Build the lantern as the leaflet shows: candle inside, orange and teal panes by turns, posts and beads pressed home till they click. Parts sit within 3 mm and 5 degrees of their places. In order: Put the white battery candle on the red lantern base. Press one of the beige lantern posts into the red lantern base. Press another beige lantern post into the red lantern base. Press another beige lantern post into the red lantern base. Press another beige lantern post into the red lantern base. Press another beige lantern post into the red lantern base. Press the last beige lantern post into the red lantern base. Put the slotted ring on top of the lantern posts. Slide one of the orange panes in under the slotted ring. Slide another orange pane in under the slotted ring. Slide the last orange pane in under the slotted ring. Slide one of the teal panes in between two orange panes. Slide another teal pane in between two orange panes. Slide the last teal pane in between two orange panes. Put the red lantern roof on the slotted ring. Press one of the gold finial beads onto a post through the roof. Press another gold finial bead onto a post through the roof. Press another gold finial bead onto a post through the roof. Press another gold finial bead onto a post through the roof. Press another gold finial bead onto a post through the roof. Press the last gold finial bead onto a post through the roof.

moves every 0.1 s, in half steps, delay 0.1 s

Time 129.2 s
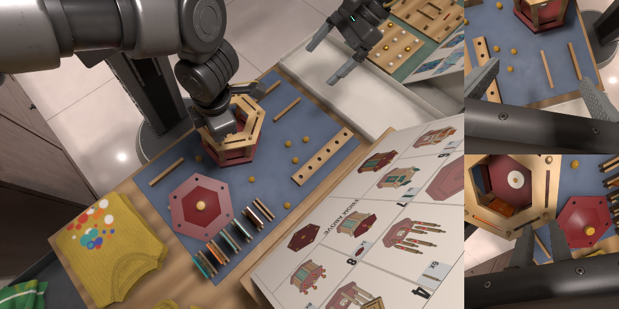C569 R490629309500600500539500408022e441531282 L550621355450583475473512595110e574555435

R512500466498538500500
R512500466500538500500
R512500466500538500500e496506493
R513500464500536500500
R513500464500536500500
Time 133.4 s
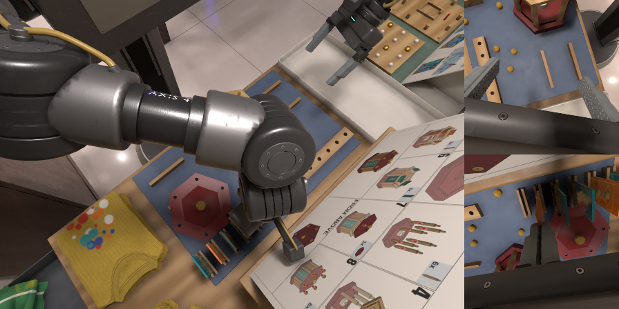C569 R511631268500600500427500432003e453549283 L550621355450583475473512595110e574555435

R477416519500490500500
R474416524500488500500e468430507
R475416527502486500500
R476424529502484500500e471434518
R479438534500482500500
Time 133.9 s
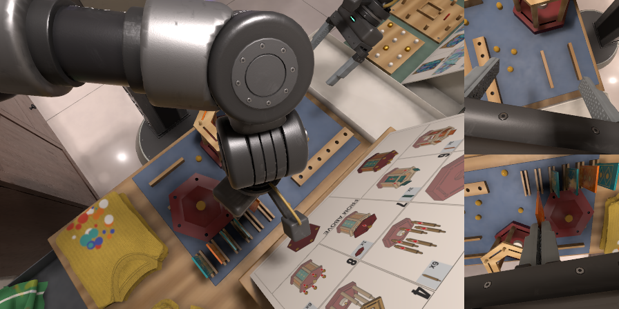C569 R505607275500600500436500423003e443528286 L550621355450583475473512595110e574555435

R484460541500476502500
R489480547501468502500
R494492550502462500500
R496496552500462500500
R495498554500462500500
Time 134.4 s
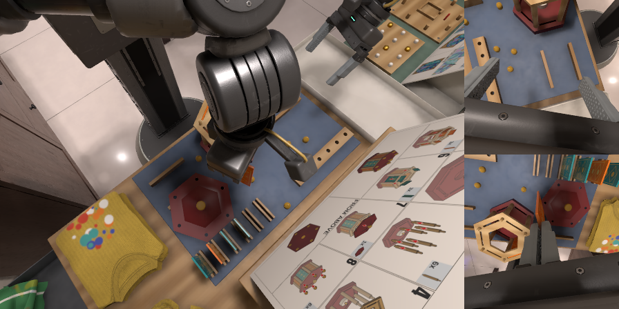C569 R502601286500600500458500409003e440522288 L550621355450583475473512595110e574555435

R495496554500462500500
R494498552502462500500
R494498552502462500500
R496500552500462500500e499484514
R496500550500462500500
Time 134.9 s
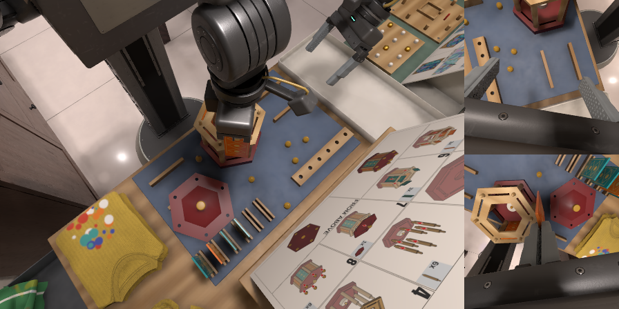C569 R501601301500600500496500400003e440518291 L550621355450583475473512595110e574555435

R495500548500464500500
R496502542502470500500
R497510530502478500500
R497520520500484500500
R498526510
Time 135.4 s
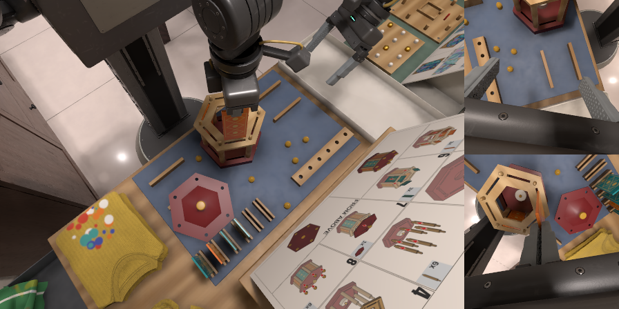C569 R500603311500600500521500402003e441517294 L550621355450583475473512595110e574555435

R500528502
R500522500
R500514500
hold
R498502500
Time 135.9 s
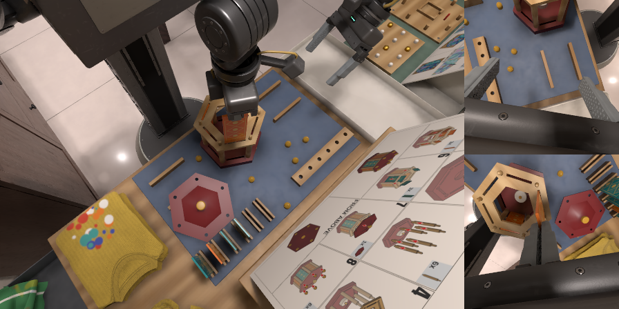C569 R500608311500600500522500402003e443520292 L550621355450583475473512595110e574555435

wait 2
R500500500
R502502500
R501504502
R500506502
R498508500
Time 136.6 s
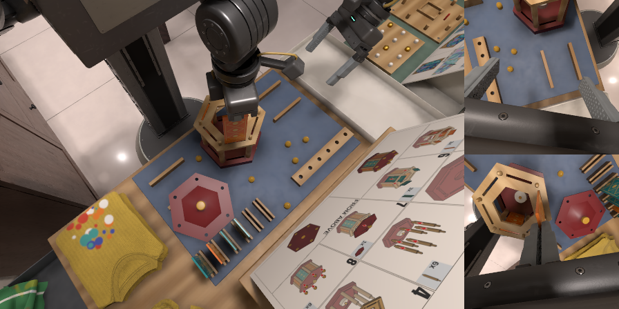C569 R500609312500600500522500402003e443521292 L550621355450583475473512595110e574555435

R498506500
R498504501
R500504502
hold
hold
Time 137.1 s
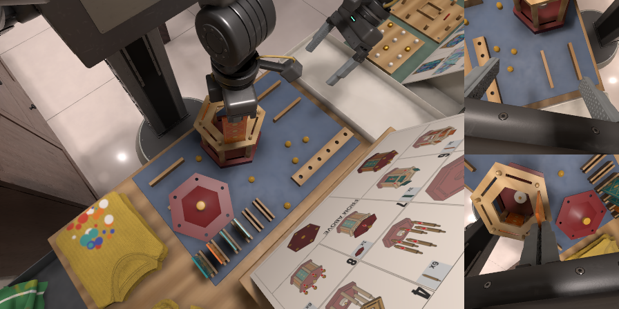C569 R500610312500600500522500402003e443521291 L550621355450583475473512595110e574555435

hold
R498504500
R498508500e500500500
R500514500
R500520500
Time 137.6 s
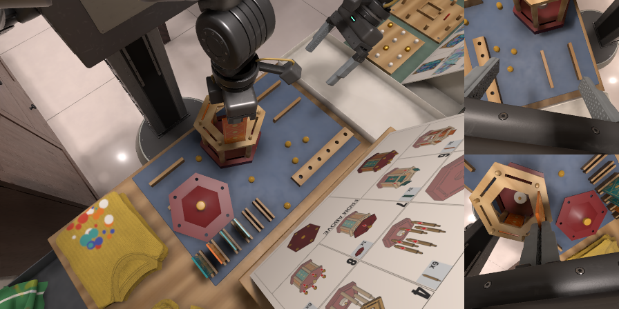C569 R500612312500600500522500402003e444522291 L550621355450583475473512595110e574555435

R500528500
R500534500
R500536500
R500538500
R500536500
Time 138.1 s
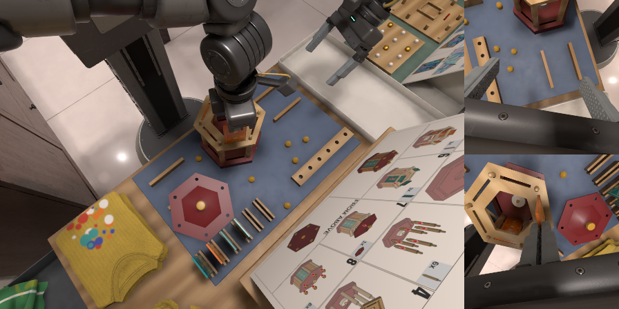C569 R500621312500600500522500402003e446528289 L550621355450583475473512595110e574555435

R500538502
R500536500499500498500e511518498
R500536500
R500532500
R498532500
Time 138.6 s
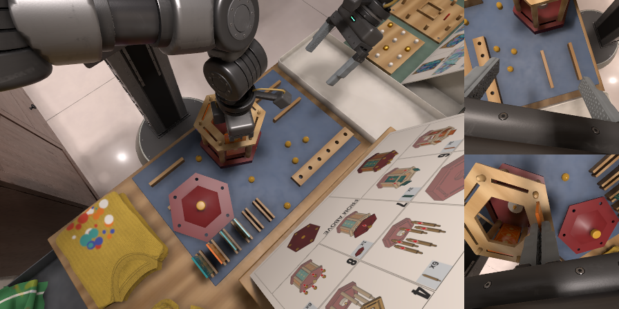C569 R500630312500600499522499402003e449532288 L550621355450583475473512595110e574555435

R500528500
R500522500
R500518502
R500514502
R498510501
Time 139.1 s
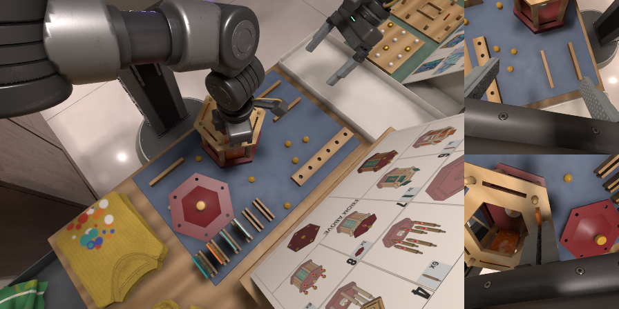C569 R500637312500600499522499402003e451538287 L550621355450583475473512595110e574555435

R498506500
hold
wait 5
R500502500
R500504500
R500506500
